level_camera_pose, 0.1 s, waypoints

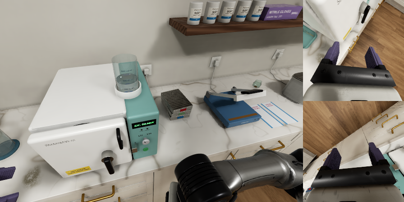R 85 441 80, -1 100 -7, -99 0 17, 76. L -374 408 130, 58 63 52, 64 4 -77, 71. Base. Camera 644, 0 65 76, 100 0 0
R521610270499600493401500517076 L406602282558563552564504423071 B500500500

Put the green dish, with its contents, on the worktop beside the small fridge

R519611275495599489408500538027 L396602290551565557572504431022
